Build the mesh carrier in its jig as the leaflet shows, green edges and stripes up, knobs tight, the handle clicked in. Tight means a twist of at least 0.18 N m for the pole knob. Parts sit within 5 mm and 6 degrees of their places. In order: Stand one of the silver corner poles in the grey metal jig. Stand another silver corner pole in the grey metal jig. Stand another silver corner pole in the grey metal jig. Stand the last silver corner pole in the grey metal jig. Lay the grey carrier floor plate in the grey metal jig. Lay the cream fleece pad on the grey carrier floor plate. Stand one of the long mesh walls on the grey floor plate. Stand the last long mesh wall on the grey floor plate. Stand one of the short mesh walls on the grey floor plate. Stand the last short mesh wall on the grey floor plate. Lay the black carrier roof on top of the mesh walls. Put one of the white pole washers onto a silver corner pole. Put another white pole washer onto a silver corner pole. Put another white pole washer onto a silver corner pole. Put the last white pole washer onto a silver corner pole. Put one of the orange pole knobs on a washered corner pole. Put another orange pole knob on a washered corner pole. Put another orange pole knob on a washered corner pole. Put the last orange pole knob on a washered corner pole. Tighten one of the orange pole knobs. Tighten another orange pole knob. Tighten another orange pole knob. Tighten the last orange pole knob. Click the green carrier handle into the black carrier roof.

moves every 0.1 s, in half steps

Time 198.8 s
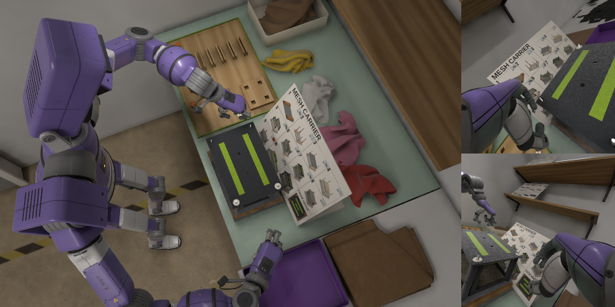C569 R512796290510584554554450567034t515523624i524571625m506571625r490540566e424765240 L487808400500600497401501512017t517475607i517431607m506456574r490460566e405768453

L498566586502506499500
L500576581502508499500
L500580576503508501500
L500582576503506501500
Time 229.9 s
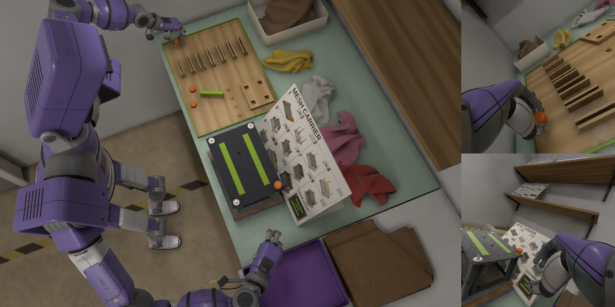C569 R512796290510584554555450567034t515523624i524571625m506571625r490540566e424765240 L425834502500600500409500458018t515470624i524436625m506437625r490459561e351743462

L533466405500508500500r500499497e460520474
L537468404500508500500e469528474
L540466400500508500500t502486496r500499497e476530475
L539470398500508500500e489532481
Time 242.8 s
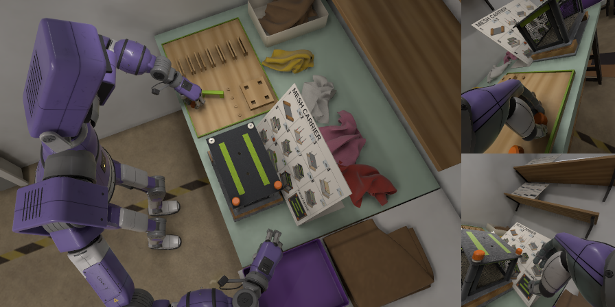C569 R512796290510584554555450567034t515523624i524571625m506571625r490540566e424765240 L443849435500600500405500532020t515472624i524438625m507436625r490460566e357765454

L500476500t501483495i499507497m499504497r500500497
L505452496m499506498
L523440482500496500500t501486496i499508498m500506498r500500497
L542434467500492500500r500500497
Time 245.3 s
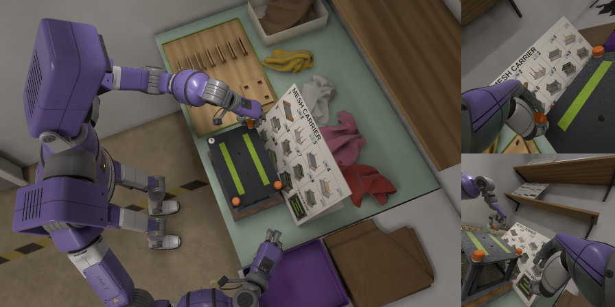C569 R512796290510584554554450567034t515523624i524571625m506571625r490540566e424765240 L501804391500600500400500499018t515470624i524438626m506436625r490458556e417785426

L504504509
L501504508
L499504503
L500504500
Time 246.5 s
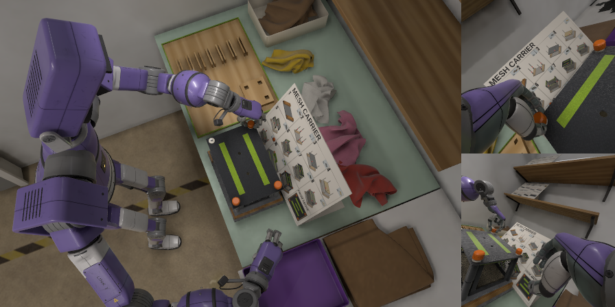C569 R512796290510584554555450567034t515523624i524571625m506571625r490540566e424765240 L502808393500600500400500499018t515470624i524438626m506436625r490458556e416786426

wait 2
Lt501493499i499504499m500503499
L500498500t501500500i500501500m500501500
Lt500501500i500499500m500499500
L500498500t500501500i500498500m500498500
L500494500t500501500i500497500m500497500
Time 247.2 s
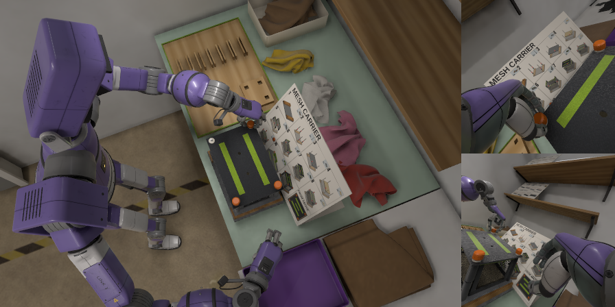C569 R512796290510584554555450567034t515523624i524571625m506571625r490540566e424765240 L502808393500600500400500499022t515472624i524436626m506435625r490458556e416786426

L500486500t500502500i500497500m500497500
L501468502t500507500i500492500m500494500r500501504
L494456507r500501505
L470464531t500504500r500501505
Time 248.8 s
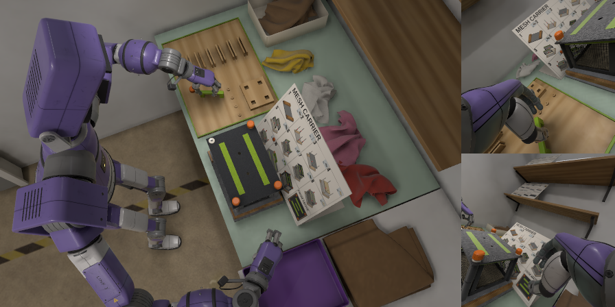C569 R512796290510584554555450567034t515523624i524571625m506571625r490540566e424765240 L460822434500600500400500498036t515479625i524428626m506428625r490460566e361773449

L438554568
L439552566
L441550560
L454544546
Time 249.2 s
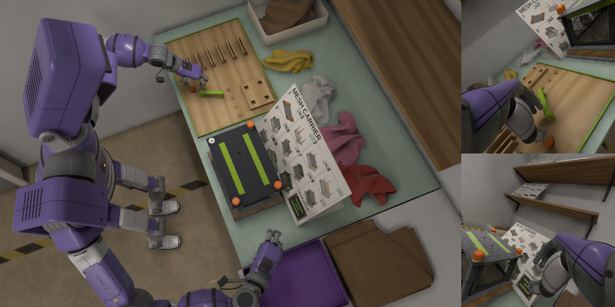C569 R512796290510584554554450567034t515523624i524571625m506571625r490540566e424765240 L445835450500600500400500498036t515479625i524428626m506428625r490460566e350766450

L471538530
L488522512
L497508503
hold
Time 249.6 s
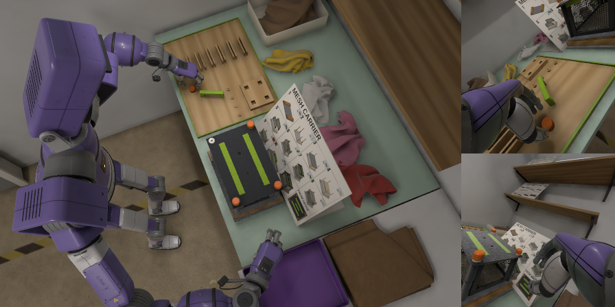C569 R512796290510584554555450567034t515523624i524571625m506571625r490540566e424765240 L441840454500600500400500498036t515479625i524428626m506428625r490460566e348764450

hold
L502516499
L502532499
L502536499
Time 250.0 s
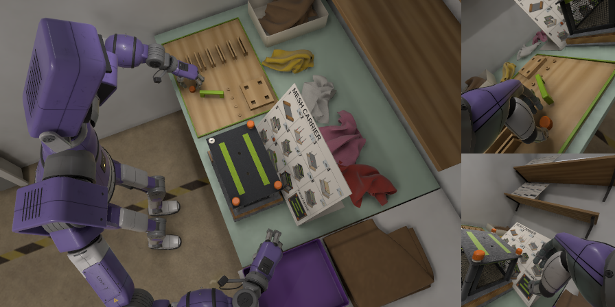C569 R512796290510584554555450567034t515523624i524571625m506571625r490540566e424765240 L441844454500600500400500498036t515479625i524428626m506428625r490460566e350766450

L502532499t500497500i500504500m500503500
L503520501t500495500i500507500m500505500
L500508500t500495500
Lt500495500i500507500m500505500
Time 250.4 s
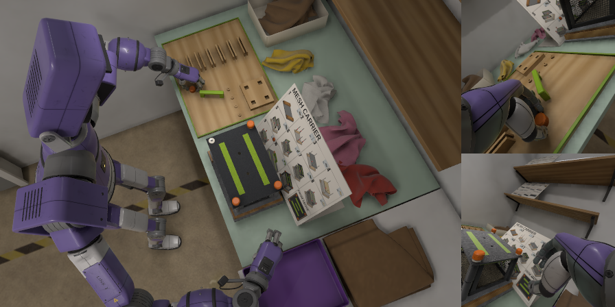C569 R512796290510584554554450567034t515523624i524571625m506571625r490540566e424765240 L442849454500600500400500498027t515475625i524433626m506432625r490460566e351768449

Lt500495500i500507500m500505500
Lt500495500i500507500m500505500
Lt500501500i500502499m500505500
Lm500505500
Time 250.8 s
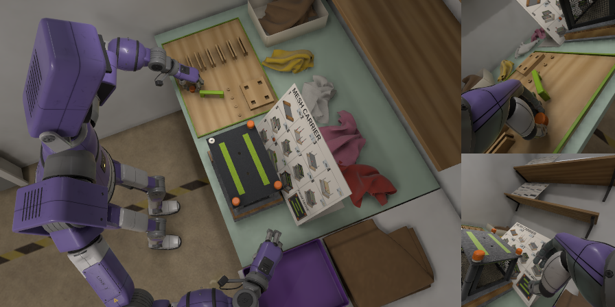C569 R512796290510584554555450567034t515523624i524571625m506571625r490540566e424765240 L442848454500600500400500498021t515473625i524438626m506437625r490460566e351768449

L500498500t500494499i499506499m500501500
L500478500t501487497i499508499m500501499r500500498
L504454494t501484496i499508498m500502498r500500497
L514440477t502486497m500504498
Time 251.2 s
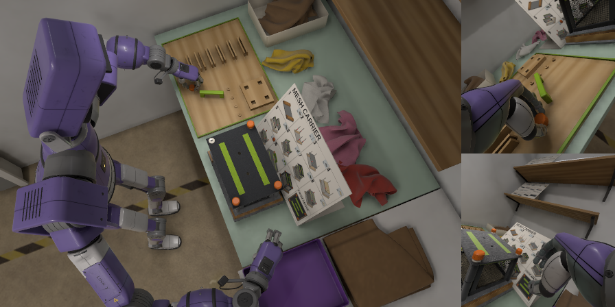C569 R512796290510584554554450567034t515523624i524571625m506571625r490540566e424765240 L442844453500600500400500498019t514472625i525439626m506437625r490460564e350766449

L524438455i498509497m500505498r500500497
L532440438t502487497r500500497
L537442430t502486496i498510497
L538442427t502485496m500506498r500500497
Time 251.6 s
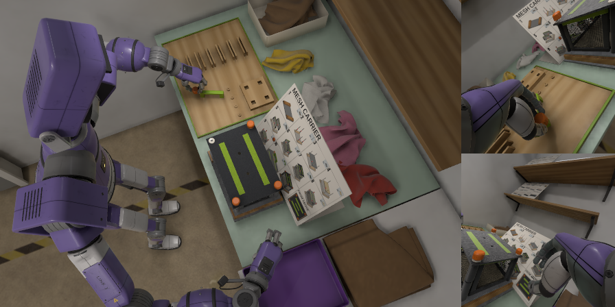C569 R512796290510584554555450567034t515523624i524571625m506571625r490540566e424765240 L448830441500600501400500498018t514471625i524439626m506438625r490460561e351770447

L539444424t503483495i498511496
L541446423r500499497
L543444423
L542442421m499506497r500499498
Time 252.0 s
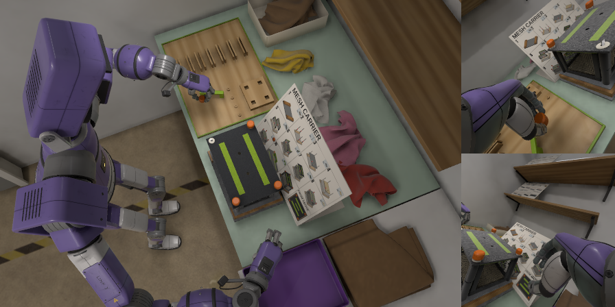C569 R512796290510584554555450567034t515523624i524571625m506571625r490540566e424765240 L457818424500600501400500498018t515471625i525439626m506438625r490459558e362777446

L540442422
L540440422
L539440420r500499499
L533446416
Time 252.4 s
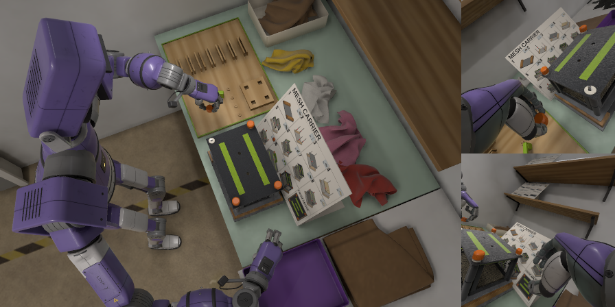C569 R512796290510584554555450567034t515523624i524571625m506571625r490540566e424765240 L466805407500600501400500497017t515471625i525439626m506438625r490458557e382785441

L525456413
L512474408
L497494408497502499500
L488506422
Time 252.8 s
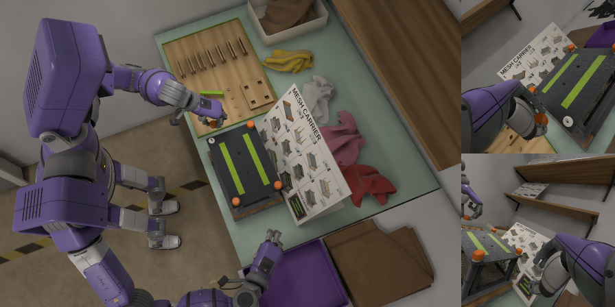C569 R512796290510584554555450567034t515523624i524571625m506571625r490540566e424765240 L469799387500600500400500498017t515471625i525439626m506438625r490458556e397791430

L487512445
L493518468
L495522485
L497514493
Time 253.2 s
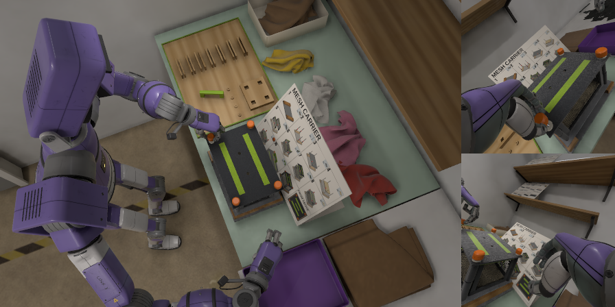C569 R512796290510584554555450567034t515523624i524571625m506571625r490540566e424765240 L467802379500600500400500498017t515471625i525439626m506438625r490458556e397793424

Li497512496m500505498r500499500
hold
hold
L502502504
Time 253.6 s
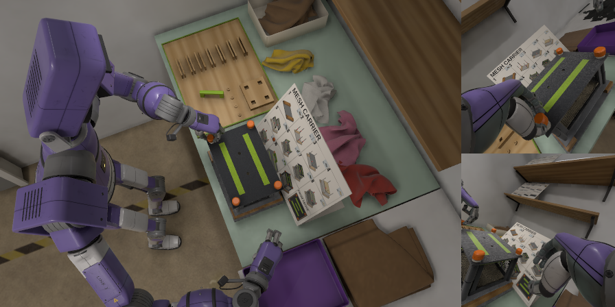C569 R512796290510584554555450567034t515523624i524571625m506571625r490540566e424765240 L467803378501600499400500498017t515471625i524439626m506438625r490457556e397794424

L501506506
L502506504
L500506500
L502506499
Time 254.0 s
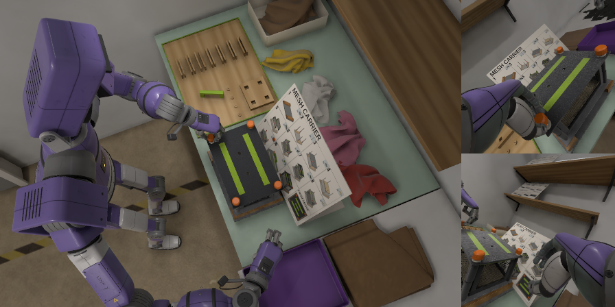C569 R512796290510584554555450567034t515523624i524571625m506571625r490540566e424765240 L467804379500600499400500498017t515471625i524439626m506438625r490457556e396793425

L500506500
L500508500
L500510500
L500510500
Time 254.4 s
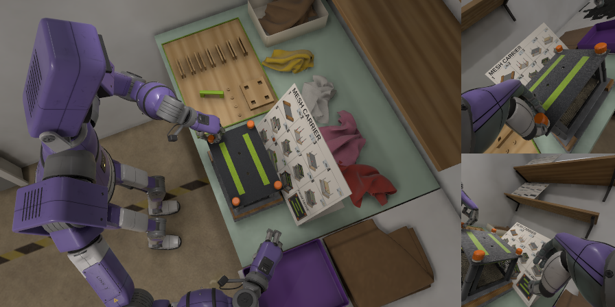C569 R512796290510584554555450567034t515523624i524571625m506571625r490540566e424765240 L467806379500600499400500498017t515471625i524439626m506438625r490457556e395794425

L500506500
L500504500
hold
hold
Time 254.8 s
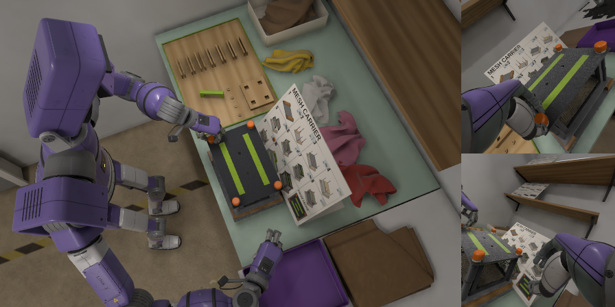C569 R512796290510584554555450567034t515523624i524571625m506571625r490540566e424765240 L467807379500600499400500498017t515471625i524439626m506438625r490457556e394794425

hold
R493498514494480501500 L500498500t502492498i499507498m500502499
R485498531487456499500 L500498500500498500500t500500499i500501500m500501500
R475498548478434499500 L500498500500496500500t500501500i500499500m500499500
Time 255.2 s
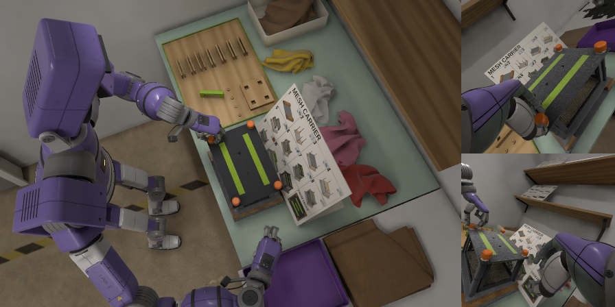C569 R510796293502586551543453577034t515523624i524571625m506571625r490540566e429764243 L467807379501600499400501498019t515472625i525439626m506438625r490457556e394794425

R465496561472416497500 L500498500501492502500t500501500i500498500m500498500
R461498565470408491500 L500500500501486502500t500501500i500497500m500497500
R459504566470408487500 L500500500500484500500t500502500i500497500m500497500
R454506566474408481500e563476564 L498502501502482499500t500507499i499490499m500493500r500502504
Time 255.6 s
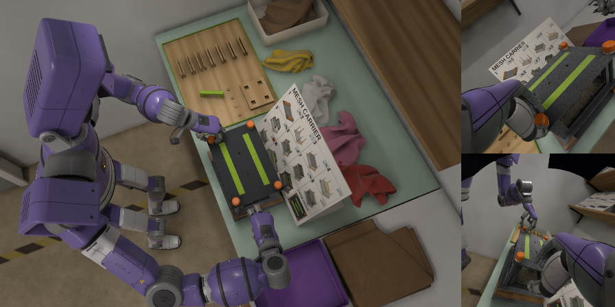C569 R501796305483595526482471594034t515523624i524571625m506571625r490540566e447759256 L467807379500600500401500489024t514474625i525436626m506435625r490457556e395795422

R454508566477406477500e550480559 L498502501502480499500t501505500i499492499r500501505
R453512564483408475500e540482552 L498502501500482500500t501502500r500501505
R452516564488410472500e533478540 L498502501500482500500i500499500m501498500r500501505
R460512550494426476500e523476527 L500500500500482500500r500501505
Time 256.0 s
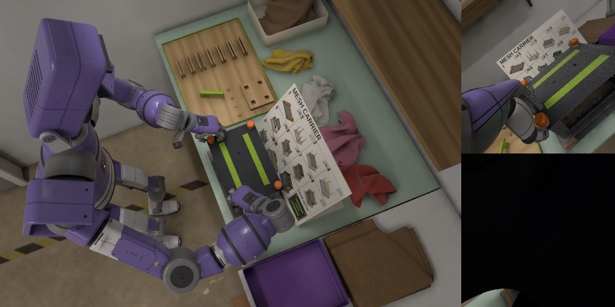C569 R491799319493600503421493561034t515523624i524571625m506571625r490540566e456755267 L467807379500600500403500475035t515479625i524428625m506429625r490458562e395796418

R472512532497448484500e516482517 L499502498501482502500r500501504
R486508517499472492500e510490509 L499500498502486499500
L500500500502490499500
L500500500500494500500
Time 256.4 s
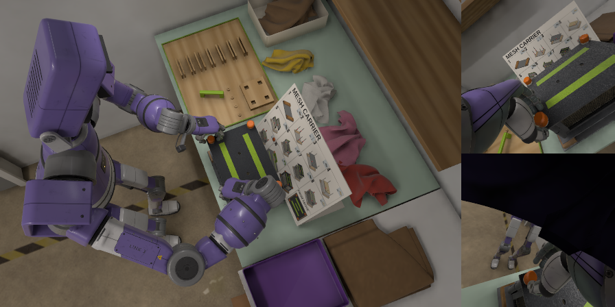C569 R488801323501600500408501540034t515523624i524571625m506571625r490540566e458752269 L467807379500600501407500464035t515478625i524429625m507429625r490459566e396798414

hold
L500500500
hold
R500502500
R500514500
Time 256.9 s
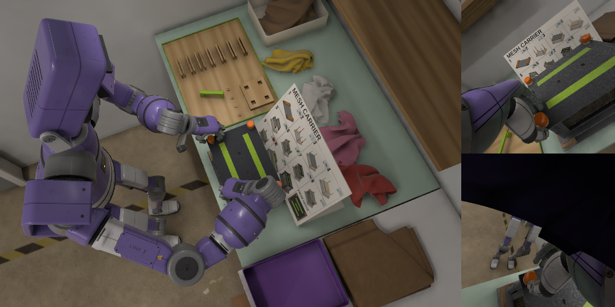C569 R488801323501600500408500540034t515523624i524571625m506571625r490540566e458752269 L467807379500600501407500463035t515478625i524429625m507429625r490459566e396798414

R503526501
R503528501501500502500 L500498500
R503524501t500502500i500498500m500497500 Lt500497500i500503500m500502500
R503514501t500505500i500495500m500495500 Lt500494500i500505500m500505500
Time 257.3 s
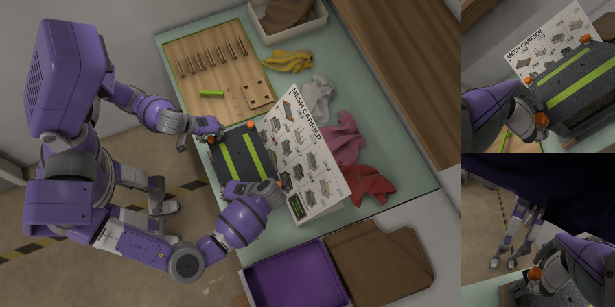C569 R488807323499600500408499540032t515523624i524570625m506570625r490540566e458754271 L467807379500600501407500463032t515477625i524430625m507430625r490459566e396798414

R501506502m500495500 Li500505500
Rt500504500i500495500m500495500 L500502500t500495500i500505500m500505500
R500502500t500503500i500495500m500495500 Lt500495500i500505500m500505500
Rt500503500i500495500m500495500 Lt500495500i500505500m500505500
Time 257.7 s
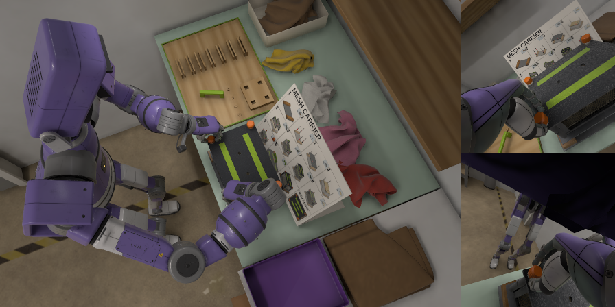C569 R489807323500600500408500540021t515528624i524564625m506564625r490540566e458755271 L467807379500600501407500463021t515472625i524436626m507435625r490459566e396798414

R502500499500508500500t500499500i500495500m500495500 L499500498498508501500t499500500i500503500m500502500
R500500500500544500500t500503499i500498499m500498499 L499500498498544501500t500491498i499504499m500503499r500500499
R500500500500584500500t501512497i499495498m500496498r500500498 L500500500500582500500t501482494i498507497m499506497r500500497
R501500497500604500500t502522493i499493497m500493496r500500497e446512416 L500500500500600500500t502475491i498510496m499509496e491450611
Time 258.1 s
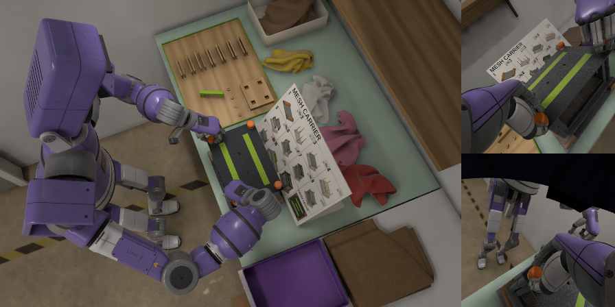C569 R489807323500600500433500574019t514528624i524562625m506562625r490540565e454757265 L467807379500600501400500504018t516470624i524437625m506437625r490459564e395795423

R501498497500610500500t503523493i498491497m500490496 L500500500498606501500t502477492r500500497
R500498500500608500500i498489497m499489495r500500497 L500500500498604501500t502478492i498513496m500511496r500500497
R500498500502608499500r500500497 L500498500497602499500t501478492
R500498500502604499500 L501498502498602501500r500500497e539448551
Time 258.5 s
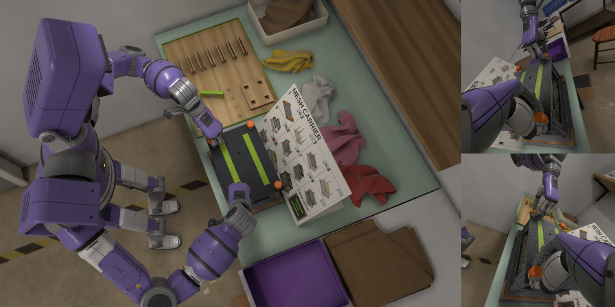C569 R489807323500600499508501600017t514530624i524562625m505562625r490540561e441758248 L467807379500600501432499573017t516469624i524437625m506437625r490459561e398781443

R500498500502598499500r500500497 L501498502498602501500
R500500500502594499500 L503498501496604502500i498512496r500499497
R500500500502592499500 L502500499498604501500
R500500500500598500500t504521493r500501498 L502500499498604501500
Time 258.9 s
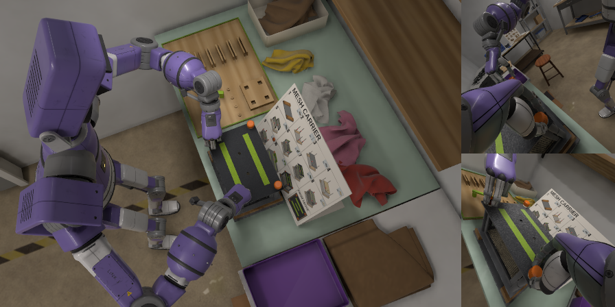C569 R489807323499600500571501570017t514530624i524562625m505562625r490540559e433760242 L467807379500600500503500600017t516469624i524437625m506437625r490458557e411774446

R500500500500604500500 L500498500498604501500r500499498
R500500500499608498500 L500498500501604502500
R500500500499608498500i498489496r500501498 L501498497501604502500e584468457
R503500501498608501500 L501498497500604500500e587442469
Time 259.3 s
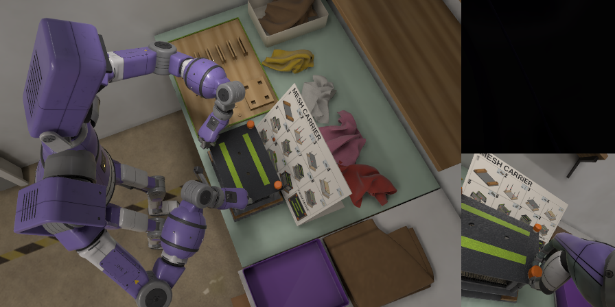C569 R489807323500600501600500498017t515530624i524562625m505561625r490542556e433772252 L467807379500600499572501570017t516469624i524437625m506437625r490458556e428769437

R501500502498602501500t502516495i499492497m500493497r500501499 L502498499500598500500t501483495i499509498m500508497r500499500e581428476
R498500501498568501500t501506498i500497499m500498499r500500501 L501498502501566502500t500494498i500503499m500503499r500499500e554444483
R498500501496522502500t500499500i500501500m500501500r500499501 L501500502502520499500t500501500i500499500m500499500r500501500e522470499
R498500501496464502500t500499500i500502500m500501500r500499501 L499500498502464499500t500501500m500499500r500501500e486486528
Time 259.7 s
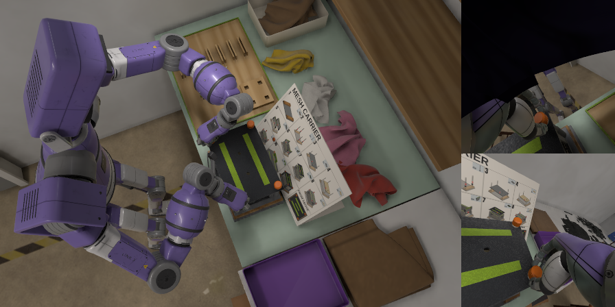C569 R489807324500600501593501462020t515528624i524563625m505563625r490542557e436779266 L467807379500600500591500541021t516471624i524436625m506436625r490458556e439758434

R498500501498416501500t500499500i500502500m500502500 L497500499500418500500t500501500i499498500m500498500
R497500499500394500500t500498500i500502500m500503500e477440401 L498500501500398500500t500502500i500497500m500498500
R497500499500390500500t500497500i500503500m500504500 L498502501500396500500t500503500i500496500m500497500
R497498499503390501500m500502500 L501500502499394498500
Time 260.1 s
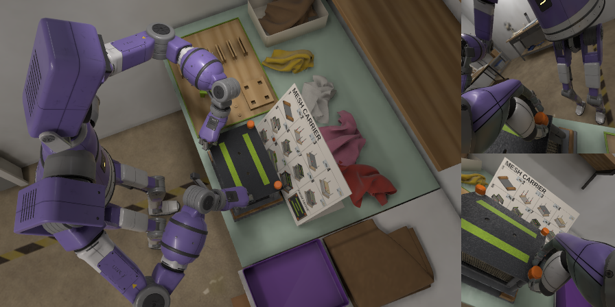C569 R489807323500600499593501537026t515525624i524566625m505566625r490541557e433768249 L467808379500600501541499591026t515474625i524432625m506433625r490458556e428759446

R499500498503392501500t500499500i500503500m500502500r500499503 L501500502497392499500i500499500
R500500500503398501500r500499505 L501500502497394499500r500501503
R502498499503404501500m501502500r500499506 L500500500497396499500r500501505
R502498499504408500500r500500506 L500498500499398498500r500501507
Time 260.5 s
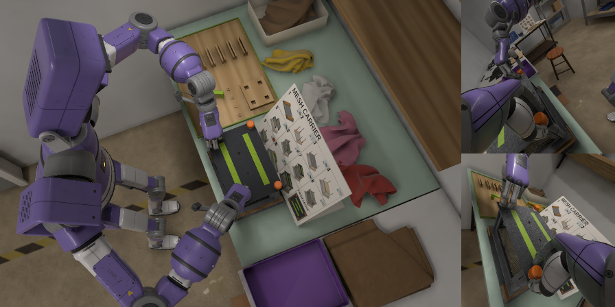C569 R489807323500600499543501590028t515525624i524568625m506568625r490540562e435757242 L467808379500600501465499594028t515475625i524432625m506432625r490459559e413758456

R503498501503408501500 L500498500499400498500r500501506
R501498502502400499500 L500498500499398498500r500501505
R501498502502394499500r500500501 L500498500499396498500
R501498502501390502500 L502498499499394498500r500500502
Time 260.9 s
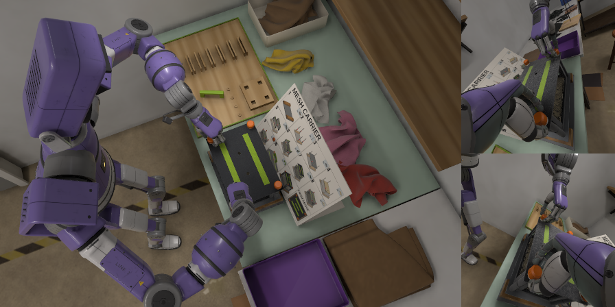C569 R489807323501600500470500595029t515525624i524569625m506568625r490540566e443757250 L466808379499600501410499544028t515475625i524432625m506432625r490460565e407764456

R501498502501388502500 L502498499499392498500
R501500502500392500500 L503500501501394497500e523580418
R500500500500396500500t500501500i500498500m500498500 L500500500501398497500t500497500i500503500m500503500
R500498500498428501500t500504500i500495500m500496500 L499498498502430499500t500494500i500505500m500505500
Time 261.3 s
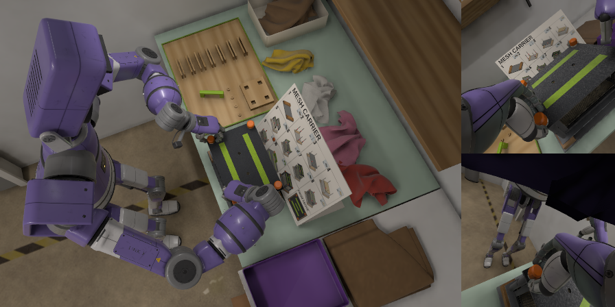C569 R489807323500600502412499548027t515525624i524568625m506568625r490540566e456755268 L467808379500600499404500472025t515474625i524433626m506433626r490460566e410780439

R500498500498468501500m500496500 L500498500502468499500i500505500m500505500
Rt500504500i500495500m500496500 Lt500497500i500506500m500506500
R498500501498498501500t500503500i499499500m500496500 Lt500500499i500504500m500500499
Rt500499500m500495500 Lt501490498i499504499m500505498r500500499
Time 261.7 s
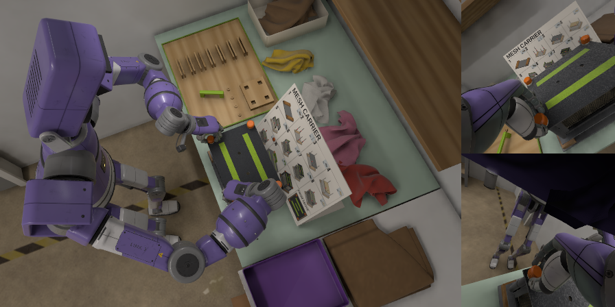C569 R489807323500600501408499540021t515528624i524564626m506563625r490540566e458754271 L467807379500600500407500464021t515473625i524438626m506436626r490460566e412783435

Rt500501500i499498500m501500500 Lt502480494i499506497m500508496r500500497
Rt500509498i499494499m500497499r500500499 Lt502477493i498508497m499510496
R500500500500508500500t501518495i499491497m500494497r500500497 L500500500500506500500t501483495i499507498m499508497r500500497
R502500499500544500500e484502463 L502500499500542500500m499509497r500500497e492468547
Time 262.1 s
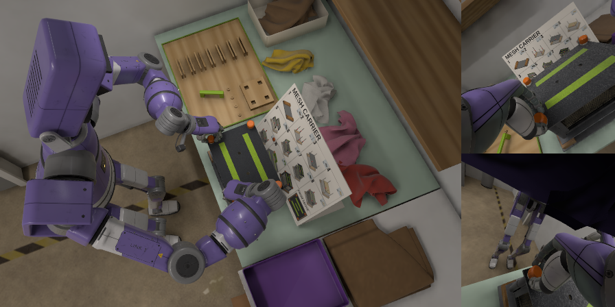C569 R489807323500600500411500546018t515529624i524563625m507562625r490540564e457754271 L467808379500600500405500470018t516470624i524438625m506436625r490460563e411783435

R500500500500584500500t502517495i499490497m499492497r500500497 L502500499501582502500i499507498
R500500500500604500500t503517495r500500497 L498500501501600502500t501482494i498508497m500510496r500500497
R500500500500608500500t503520494i498489497m499490496 L497500499498604501500t501479493i498509497m500510496r500500497
R501500497500610500500t504522493i498488497r500500497e436502419 L498500501496608502500t501477492i498510497m500511495
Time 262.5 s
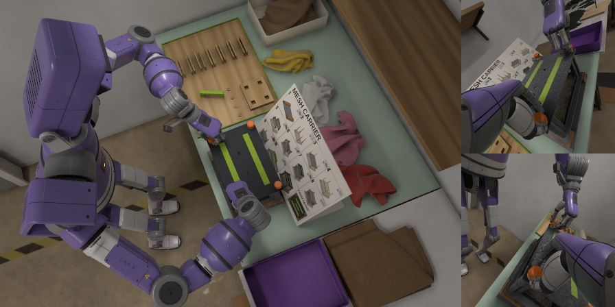C569 R489807323500600499468501595017t514530624i524562625m506562625r490540561e448757255 L466808379500600501410499543017t516470624i523438625m506437625r490460559e408768452

R501500497502608499500t504523492i498488496r500501497 L501500502496604502500t500477492r500499498
R500500500502602499500m500490496 L502498504497598499500r500499498
R500500500502598499500r500501498 L503498501497596499500
R500500500502594499500 L503498501498598501500
